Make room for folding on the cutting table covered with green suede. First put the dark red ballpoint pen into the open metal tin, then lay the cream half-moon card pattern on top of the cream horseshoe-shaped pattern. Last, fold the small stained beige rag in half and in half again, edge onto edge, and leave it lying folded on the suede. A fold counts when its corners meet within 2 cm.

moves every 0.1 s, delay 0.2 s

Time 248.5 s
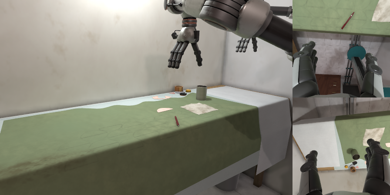C515 R655507574500600500416500446126t500425645i523574647m500574647r477574647e730464540 L544520472500600500584500554126t500576645i523426647m500426647r477426647e551477391

hold
R500497500 L500497500
R500491500e500491500 L500491500e500491500
R500483500e500482500 L500483500e500482500
R500476500e500478500 L500476500e500478500
R501474500e499478499 L500474499e501477501
R500478500e500479499 L500478500e500479500
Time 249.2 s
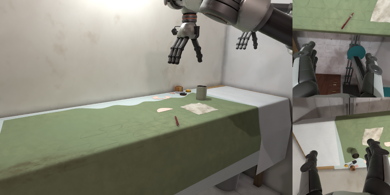C515 R655502574500600500416500446126t500425645i523574647m500574647r477574647e729460540 L544514472500600500584500554126t500576645i523426647m500426647r477426647e551473391

R500480500e500480500 L500480500e500480500
R500483500e501481501 L500484500e499481499
R500490500e502485502 L500490500e499486499
L500497500
hold
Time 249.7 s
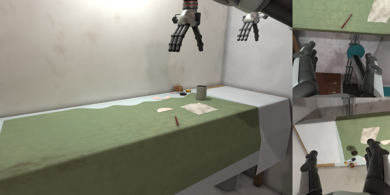C515 R655490574500600500416500446126t500425645i523574647m500574647r477574647e730447540 L544503472500600500584500554126t500576645i523426647m500426647r477426647e551460391

hold
hold
hold
Li500498499r500498499
Li500490495r500490495
Li500486493r500486493
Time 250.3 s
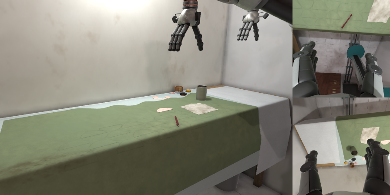C515 R655490574500600500416500446126t500425645i523574647m500574647r477574647e730447540 L544503472500600500584500554126t500576645i523426647m500426647r477426647e551460391

Li500480489r500480489
Li500485491r500485491
Li500487491r500487491
Li500491493r500491493
hold
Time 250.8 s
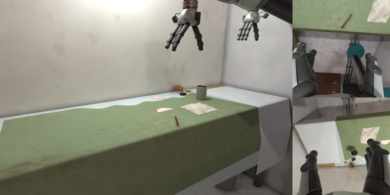C515 R655490574500600500416500446126t500425645i523574647m500574647r477574647e730447540 L544503472500600500584500554126t500576645i523405635m500426647r477405635e551460391

hold
Ri500503499r500503499
Ri500511495r500511495
Ri500517491r500517491
Ri500521487r500521487
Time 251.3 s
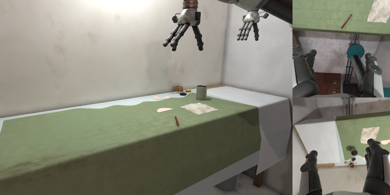C515 R655490574500600500416500446126t500425645i523577645m500574647r477577645e730447540 L544503472500600500584500554126t500576645i523398630m500426647r477398630e551460391

Ri500517489r500517489
Ri500511492r500511492
Ri500507494r500507494
hold
Rt500501500 Lm500501500
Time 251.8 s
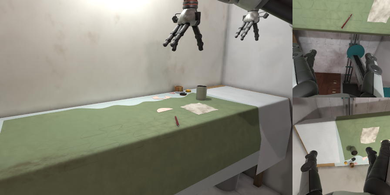C515 R655490574500600500416500446126t500424645i523600631m500574647r477600631e730447540 L544503472500600500584500554126t500576645i523398630m500426647r477398630e551460391

R501501499500498500500t500506500m500494500 L500501501t500494500m500506500
R503503498500494500500t500512500m500489500 L500504502500501500500t500488500m500512500
R505506497500489500500t500511500m500489500 L500506504t500489500m500511500
R506508496500485500500t500510499m500490499 L500508505500502500500t500490499m500511499
R507508495500483500500t500508499m500489499 L499509505500502500500t500493500m500511500
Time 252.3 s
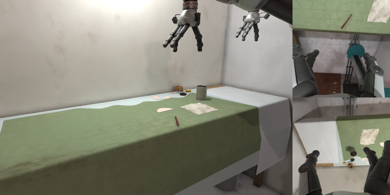C515 R656492573500600500421500439111t500434645i523602629m500563647r477602629e732447541 L544504473500600500585500553111t500566646i523398630m500437647r477398630e551460391

R508509495500482500500t500506500m500489500 L499510506500502500500t500494500m500511500
R508509495500482500500t500506500m500488500 L499512507500502500500t500494500m500512500
R508509495499482500500t500506500m500487500 L500514508500503500500t500493500m500512497
R508509495499482500500t500508500m500488500 L499515509500503500500t500492499m500512492
R508510495500482500500t500509500m500488500 L499516509500503500500t500492499m500513486
